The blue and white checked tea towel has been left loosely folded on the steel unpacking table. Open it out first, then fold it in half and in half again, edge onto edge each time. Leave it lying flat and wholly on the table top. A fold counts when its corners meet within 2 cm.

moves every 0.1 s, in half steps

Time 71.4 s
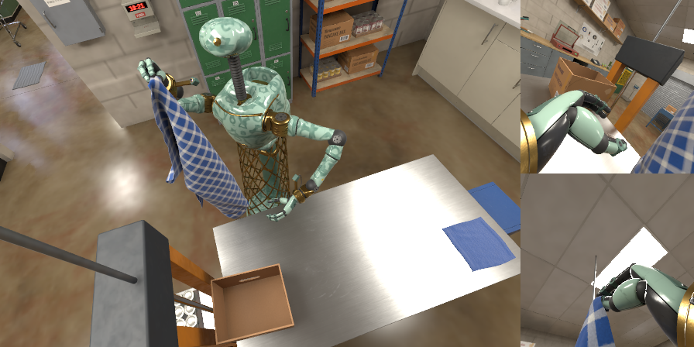C556 R423583383531469410461410518000t511533605i518541605m504537605e384654443 L482732363404524510510500599050t512492604i518429605m504430605e553689415

hold
hold
hold
hold
hold
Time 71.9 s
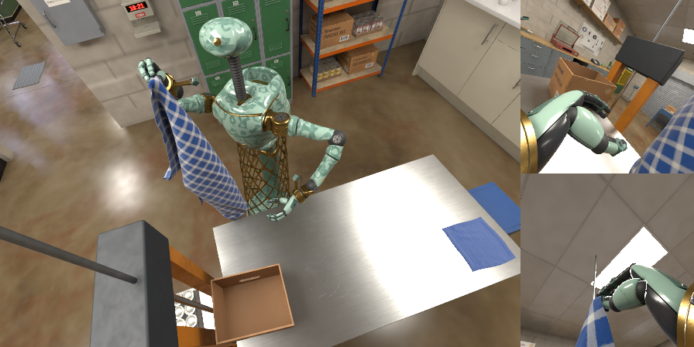C556 R423583383531469410461410518000t511533605i518541605m504537605e384654443 L482732363404524510510500599050t512492604i518429605m504430605e553689415

hold
hold
hold
hold
hold
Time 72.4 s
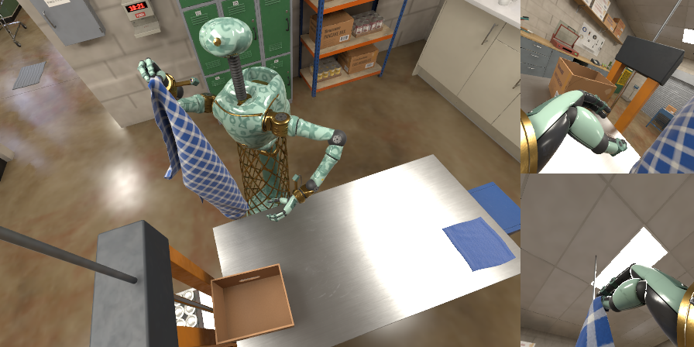C556 R423583383531469410461410518000t511533605i518541605m504537605e384654443 L482732363404524510510500599050t512492604i518429605m504430605e553689415

hold
hold
hold
hold
hold
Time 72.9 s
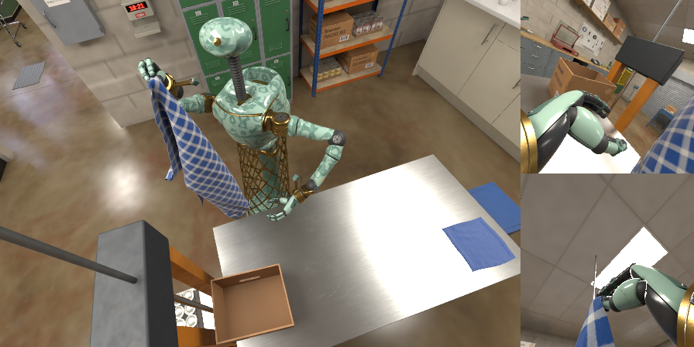C556 R423583383531469410461410518000t511533605i518541605m504537605e384654443 L482732363404524510510500599050t512492604i518429605m504430605e553689415

hold
hold
hold
hold
hold
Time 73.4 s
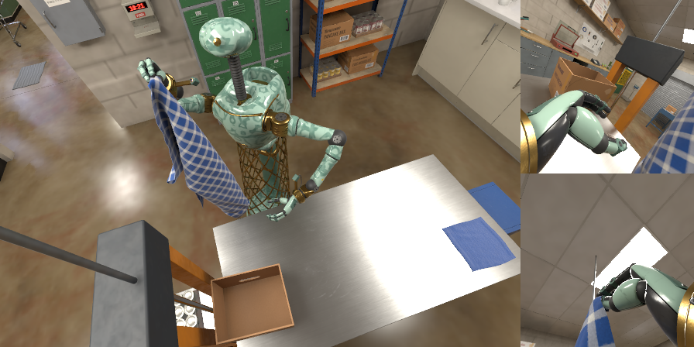C556 R423583383531469410461410518000t511533605i518541605m504537605e384654443 L482732363404524510510500599050t512492604i518429605m504430605e553689415

hold
hold
hold
hold
hold
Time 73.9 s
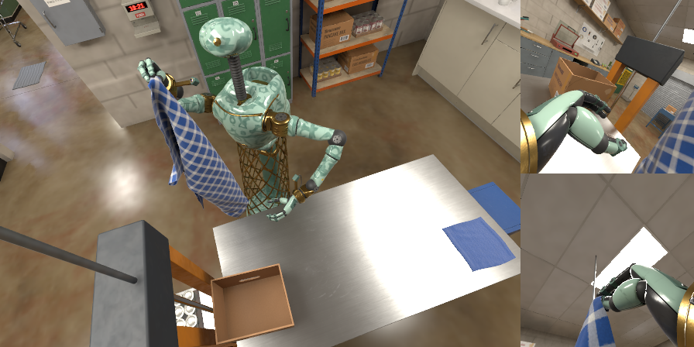C556 R423583383531469410461410518000t511533605i518541605m504537605e384654443 L482732363404524510510500599050t512492604i518429605m504430605e553689415

hold
hold
hold
hold
hold
hold
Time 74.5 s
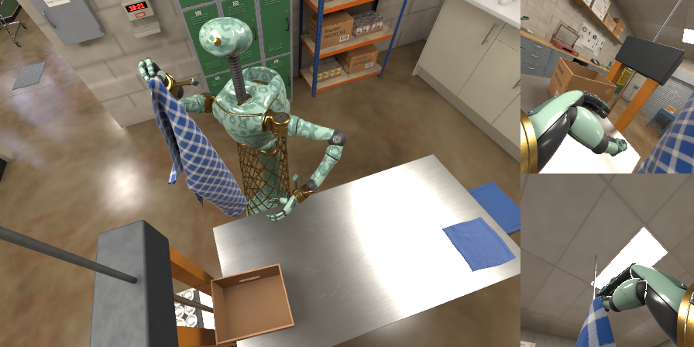C556 R423583383531469410461410518000t511533605i518541605m504537605e384654443 L482732363404524510510500599050t512492604i518429605m504430605e553689415

hold
hold
hold
hold
hold
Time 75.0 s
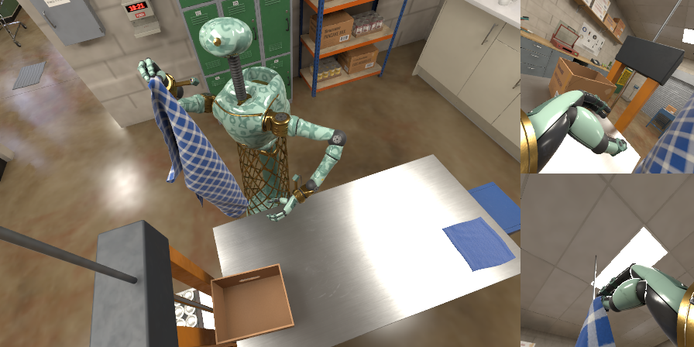C556 R423583383531469410461410518000t511533605i518541605m504537605e384654443 L482732363404524510510500599050t512492604i518429605m504430605e553689415

hold
hold
hold
hold
hold
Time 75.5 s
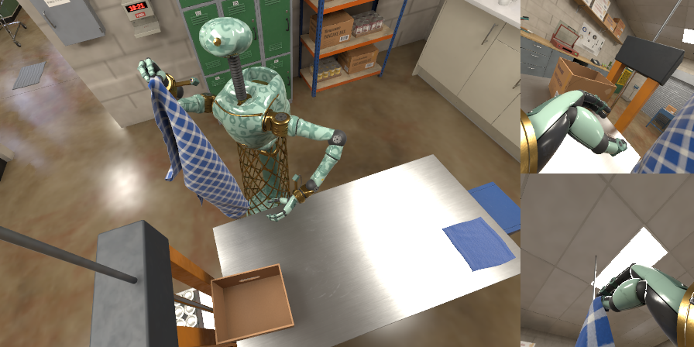C556 R423583383531469410461410518000t511533605i518541605m504537605e384654443 L482732363404524510510500599050t512492604i518429605m504430605e553689415

hold
hold
hold
hold
R501500507500496500500 L500498503500502500500
R503500510500492500500 L498498501500506500500
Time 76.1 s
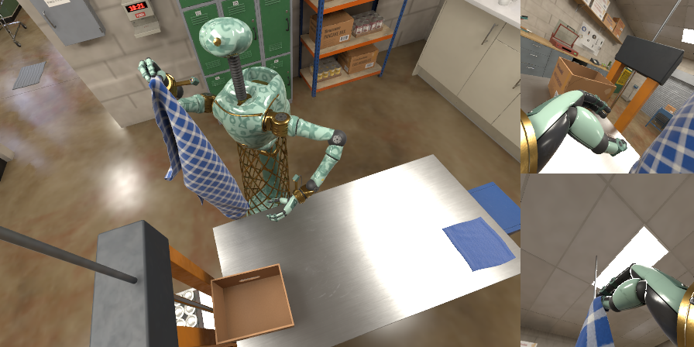C556 R423583384533469411461410517000t511533605i518541605m504537605e384654443 L482732363404524511512500599050t512492604i518429605m504430605e553689414

R506500510500488500500 L497500497500508500500
R509500511500482500500 L498500494500508500500
R512500514500478500500 L496498493500512500500
R514498517500474500500 L495498491499514498500
R517498517499470498500 L494498490500516500500
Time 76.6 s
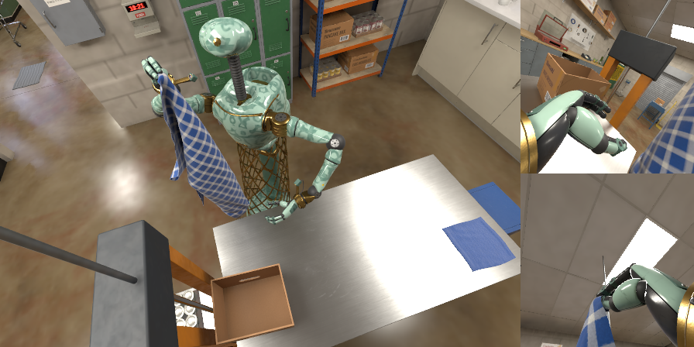C556 R427582386550469419458410508000t511533605i518541605m504537605e383655444 L481732360406525522523500597050t512492604i518429605m504430605e550688409

R520500517499468498500 L494500490500518500500
R523500518498466501500 L493500488500518500500
R521500519498466501500 L494498487500516500500
R520500517500466500500 L495498488500516500500
R521498519500466500500 L494498490500518500500
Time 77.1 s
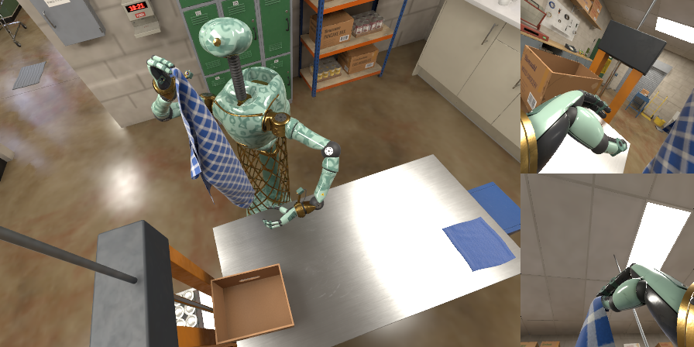C556 R434582390573469439458409495000t511533605i518541605m504537605e384658441 L480732357411524538539500592050t512492604i518429605m504430605e544688400

R521500519500466500500 L493498488500518500500
R520500517499466498500 L493498488498518501500
R523500518499466498500 L493498488498518501500
R521500516500466500500 L495498488499516498500
R518498516500470500500 L495498491499514498500
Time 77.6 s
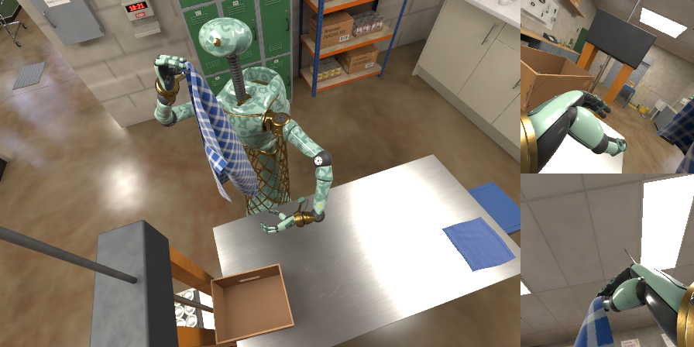C556 R441582394589469466461410481000t511533605i518541605m504537605e388661436 L479732352419525553555500584050t512492604i518429605m504430605e535689391

R516498516500474500500 L495498494500514500500
R513500515500480500500 L495498497500512500500
R510500512499484498500 L494498499500508500500e464508478
R507500512499488498500 L496498501500506500500
R505500509500492500500 L496496501
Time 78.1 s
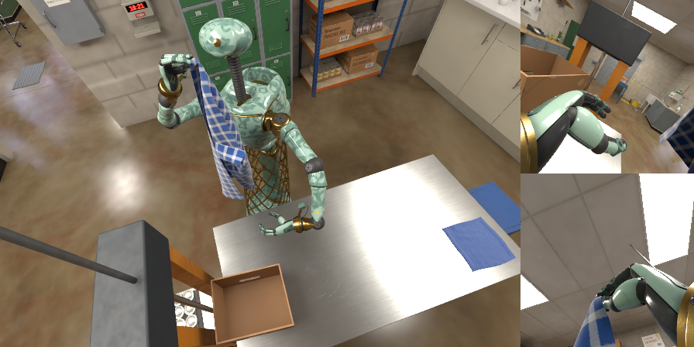C556 R445582396593469480465410476000t511533605i518541605m504537605e391662434 L478732350424524560562500578050t512492604i518429605m504430605e527691386

hold
hold
hold
hold
hold
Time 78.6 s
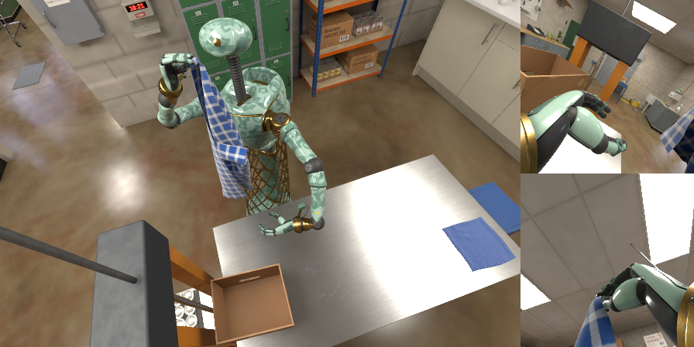C556 R445582397593469481465410475000t511533605i518541605m504537605e392661433 L478732350424524560562500578050t512492604i518429605m504430605e527691385

hold
hold
hold
hold
hold
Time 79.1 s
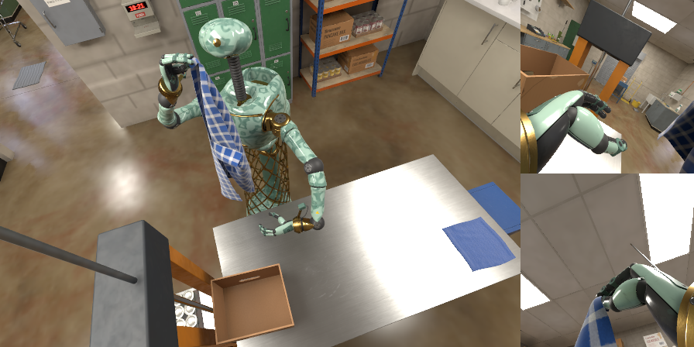C556 R445582397593469481465410475000t511533605i518541605m504537605e392661433 L478732350424524560562500578050t512492604i518429605m504430605e527691385

hold
hold
hold
hold
hold
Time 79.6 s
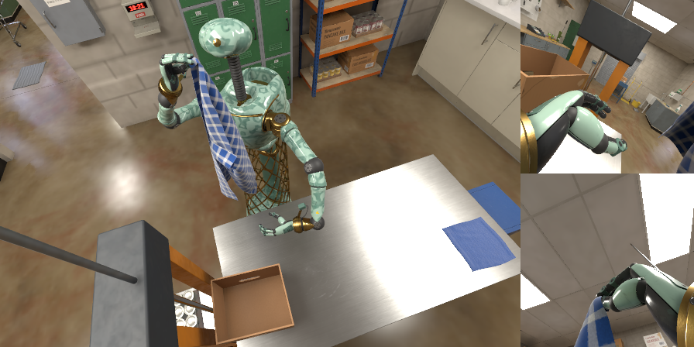C556 R445582397593469481465410475000t511533605i518541605m504537605e392661433 L478732350424524560562500578050t512492604i518429605m504430605e527691385

hold
hold
hold
hold
hold
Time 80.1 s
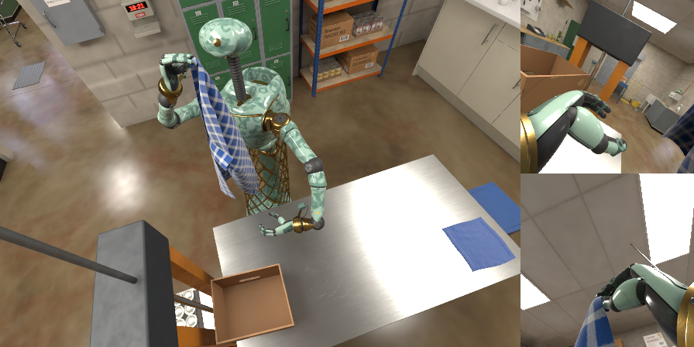C556 R445582397593469481465410475000t511533605i518541605m504537605e392661433 L478732350424524560562500578050t512492604i518429605m504430605e527691385

hold
L484496518500502500500t500496500i500504500m500504500
L466496531t501494500m500502500e499480498
L446496548500502500500t500497500m500503500
L428496560499504498500t500493499i500504500m500503499
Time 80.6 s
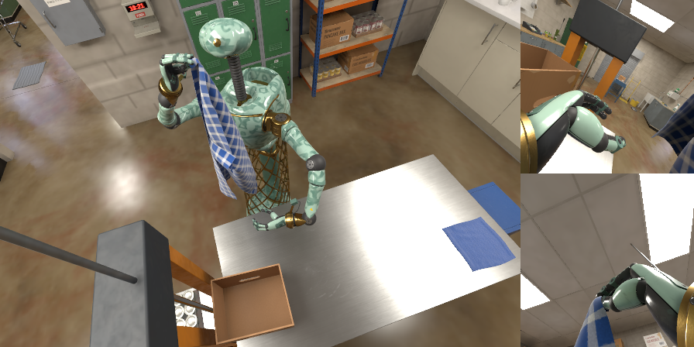C556 R445582397593469481465410475000t511533605i518541605m504537605e392661433 L469732357425524562563500577043t513488604i518433605m504432605e528687386

L420494567499504498500t500501500i500501500m500501500
L422494565500504500500t500501500
L437496555500504500500
L454498541e492504494
L467498530500502500500e491506495
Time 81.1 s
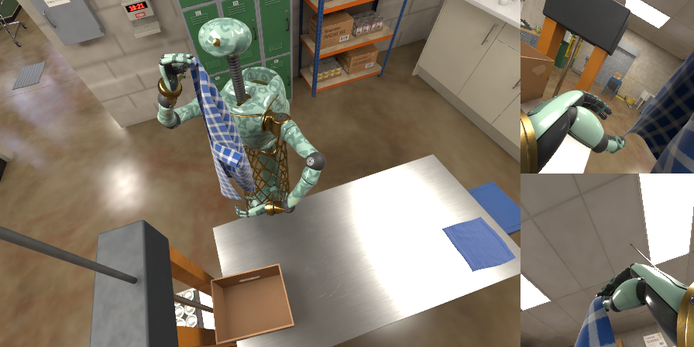C556 R445582397593469481465410475000t511533605i518541605m504537605e392661433 L452731372427524564566500575042t513488604i518434605m504433605e528684386

L478498521e489502493
L487498513e491502495
Le493502495
hold
hold
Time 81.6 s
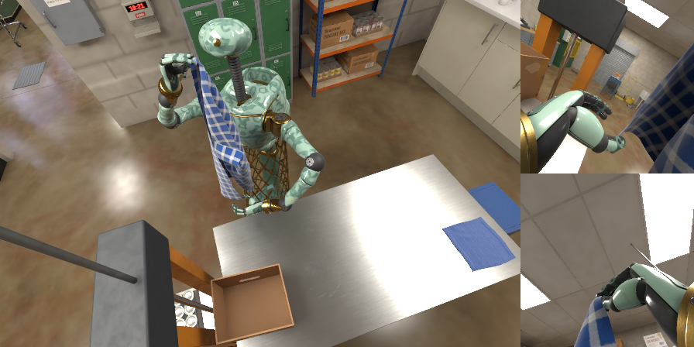C556 R445582397593469481465410475000t511533605i518541605m504537605e392661433 L449731373427524564566500575042t513488604i518434605m504433605e527684385

hold
hold
L498500501
hold
hold
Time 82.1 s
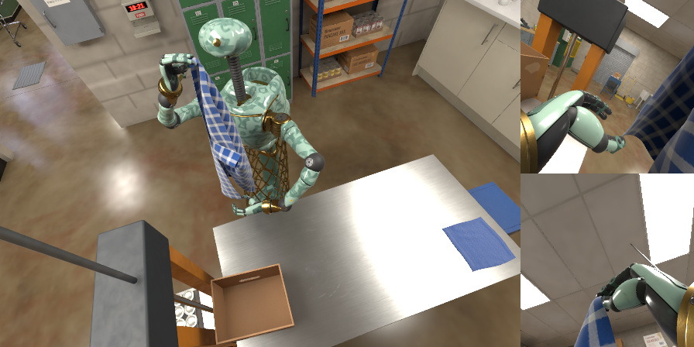C556 R445582397593469481465410475000t511533605i518541605m504537605e392661433 L449731373427524564566500575042t513488604i518434605m504433605e527684385

hold
hold
hold
hold
hold
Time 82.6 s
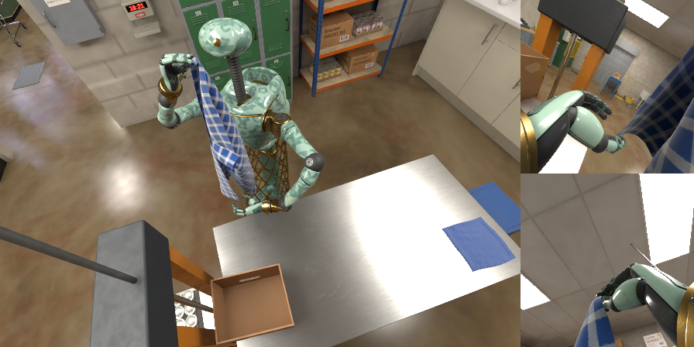C556 R445582397593469481465410475000t511533605i518541605m504537605e392661433 L449731373427524564566500575042t513488604i518434605m504433605e527684385

hold
hold
hold
hold
hold
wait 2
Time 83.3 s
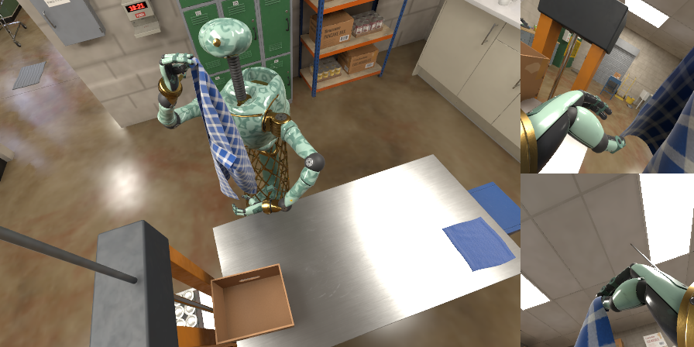C556 R445582397593469481465410475000t511533605i518541605m504537605e392661433 L449731373427524564566500575042t513488604i518434605m504433605e527684385

hold
hold
hold
hold
hold
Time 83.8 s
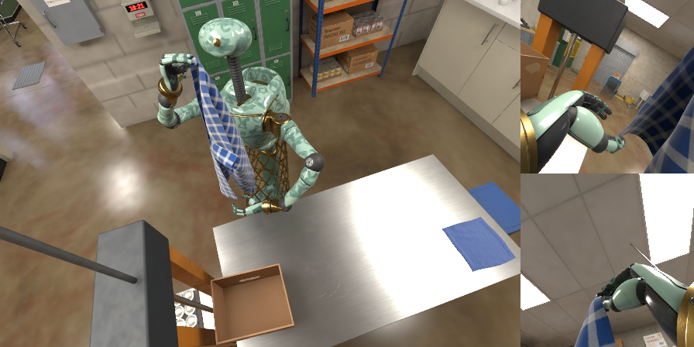C556 R445582397593469481465410475000t511533605i518541605m504537605e392661433 L449731373427524564566500575042t513488604i518434605m504433605e527684385

hold
hold
hold
hold
hold
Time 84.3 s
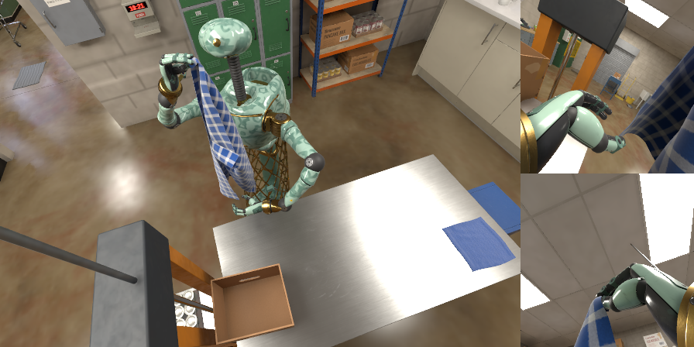C556 R445582397593469481465410475000t511533605i518541605m504537605e392661433 L449731373427524564566500575042t513488604i518434605m504433605e527684385

hold
hold
hold
hold
hold
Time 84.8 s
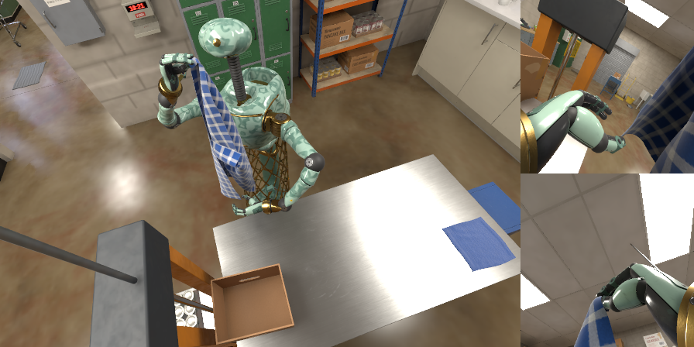C556 R445582397593469481465410475000t511533605i518541605m504537605e392661433 L449731373427524564566500575042t513488604i518434605m504433605e527684385

hold
hold
hold
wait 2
L493504519498494501500
L487506531498488501500
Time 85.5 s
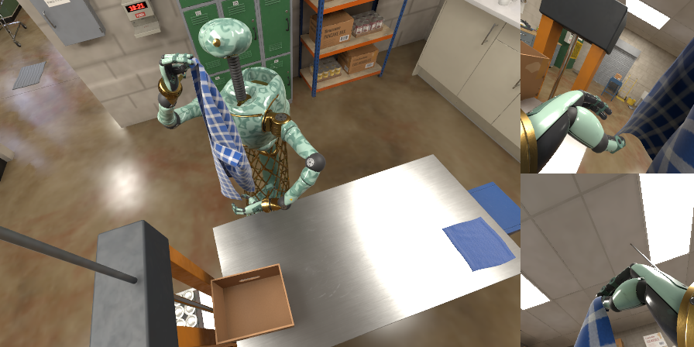C556 R445582396593469481465410475000t511533605i518541605m504537605e392661433 L449731374426524563565500576042t513488604i518434605m504433605e528685386

L492504525500490500500
L497502515500494500500
hold
hold
hold
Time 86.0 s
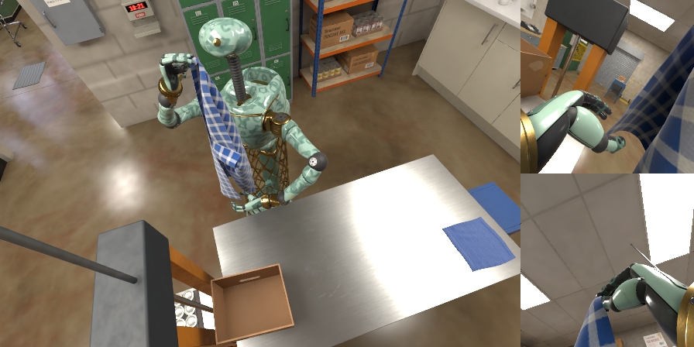C556 R445582397593469481465410475000t511533605i518541605m504537605e392661433 L448732377423524559561500580042t513488604i518434605m504433605e530686387

hold
hold
hold
hold
hold
hold
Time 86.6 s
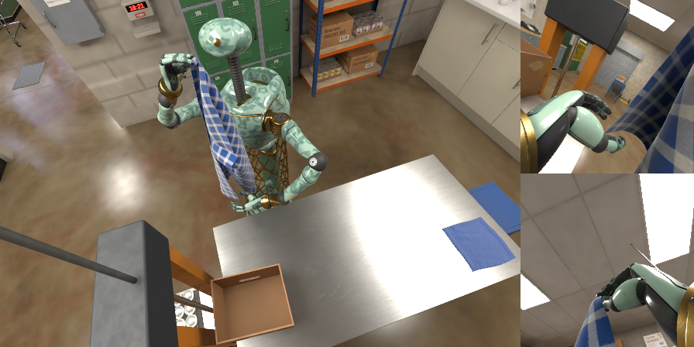C556 R445582397593469481465410475000t511533605i518541605m504537605e392661433 L448732377423524559561500580042t513488604i518434605m504433605e530686387

hold
hold
hold
hold
hold
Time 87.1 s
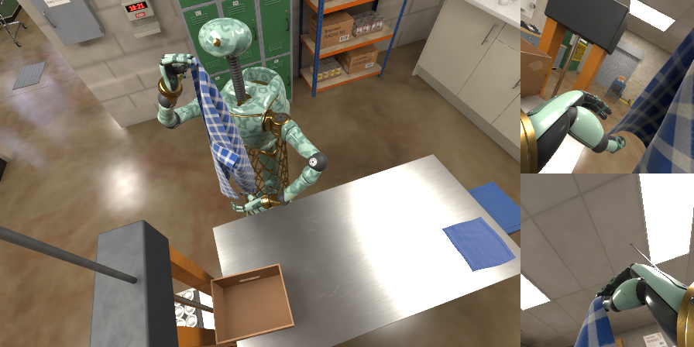C556 R445582397593469481465410475000t511533605i518541605m504537605e392661433 L447732377423524559561500580042t513488604i518434605m504433605e530686387

hold
hold
hold
hold
hold
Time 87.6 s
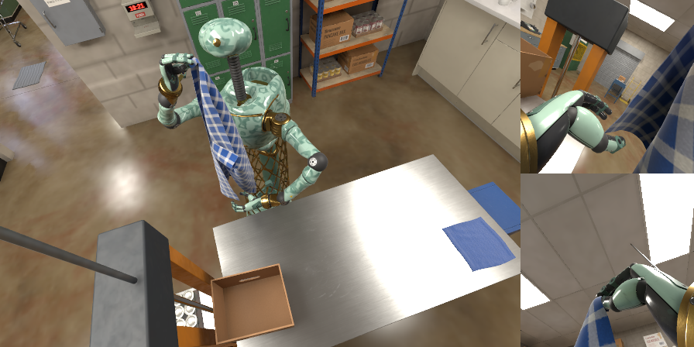C556 R445582397593469481465410475000t511533605i518541605m504537605e392661433 L448732377423524559561500580042t513488604i518434605m504433605e530686387

hold
hold
hold
hold
L494500508t500498500i500502500m500503500
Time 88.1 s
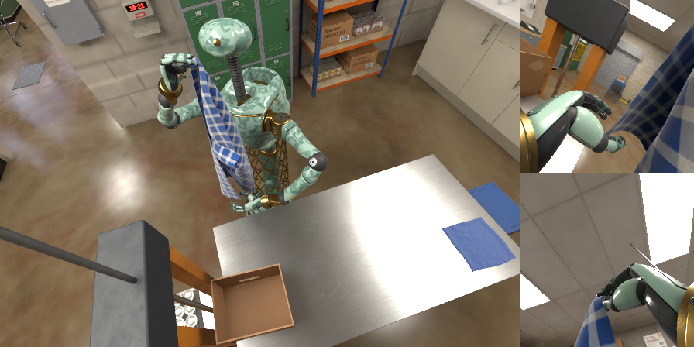C556 R445582397593469481465410475000t511533605i518541605m504537605e392661433 L447732377423524559561500580042t513488604i518434605m504433605e530686387

L489502512t500495500i500505500m500505500
L492502509m500505500
L497500505t500496500i500504500m500505500
Lt500496500i500504500m500505500
Li500504500m500505500
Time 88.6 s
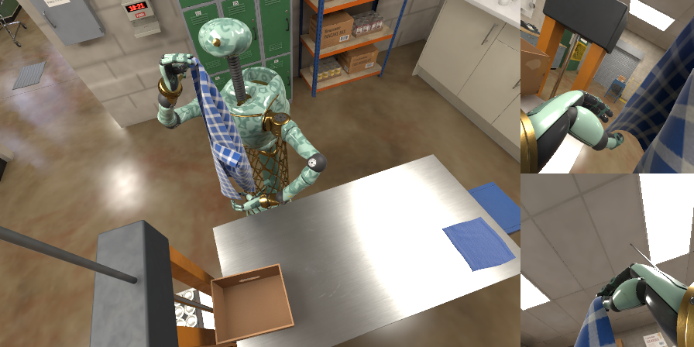C556 R445582397593469481465410475000t511533605i518541605m504537605e392661433 L446733378423524559561500580029t513482604i518440605m504441605e530687387

Lt500496500i500504500m500505500
Lt500496500i500504500m500505500
Lt500496500i500504500m500505500
Lt500496500i500504500m500505500
Lt500496500i500504500m500505500
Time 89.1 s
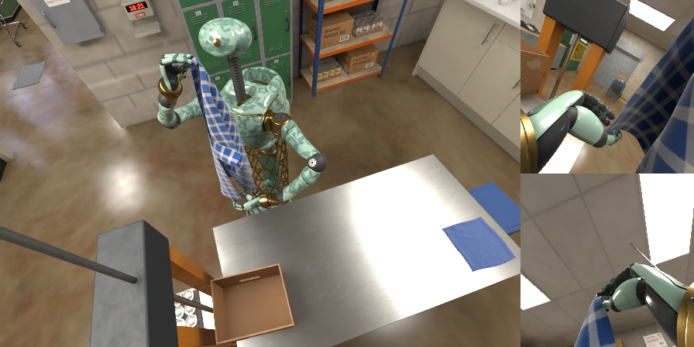C556 R445582397593469481465410475000t511533605i518541605m504537605e392661433 L446733378423524559561500580017t513477604i518446605m504449605e530687387

Lt500496500i500504500m500505500
Lt500496500i500504500m500505500
Lt500496500i500504500m500505500
Lt500496500i500504500m500506500
Lt500495500i500505500
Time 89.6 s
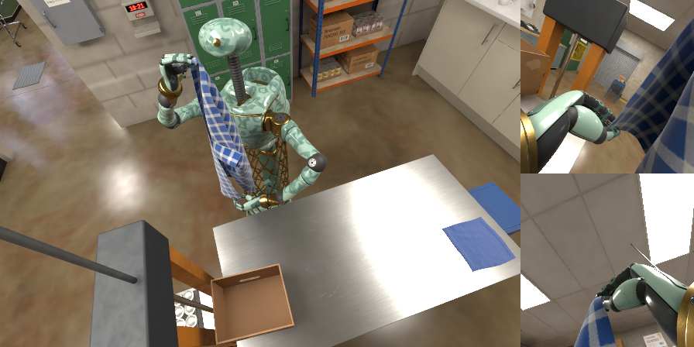C556 R445582397593469481465410475000t511533605i518541605m504537605e392661433 L446733378423524559561500580004t513471604i518452605m504456606e530687387

Lt500495500i500505500
Lt500495500i500505500m500505499
Lt500495500i500505500
Lt500494500i500506499
Lt500493499i500506498
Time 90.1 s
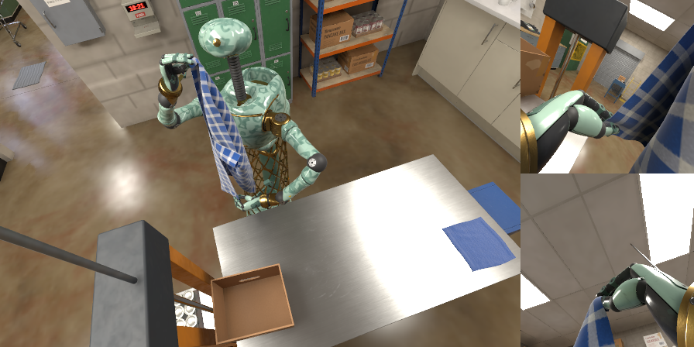C556 R445582397593469481465410475000t511533605i518541605m504537605e392661433 L446733378423524559561500580000t513468606i519457606m504460606e530687387

Lt500491498i499506498m500503499
Lt501484494i498511496m500506497
Lt502477490i497516493m501509496
Lt502475489i497517492m501509495
hold
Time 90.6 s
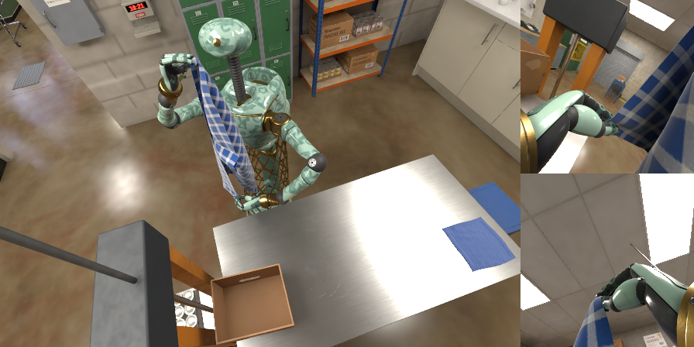C556 R445582397593469481465410475000t511533605i518541605m504537605e392661433 L446733378423524559561500580000t513467606i519457606m504461606e530687387

hold
hold
hold
hold
hold
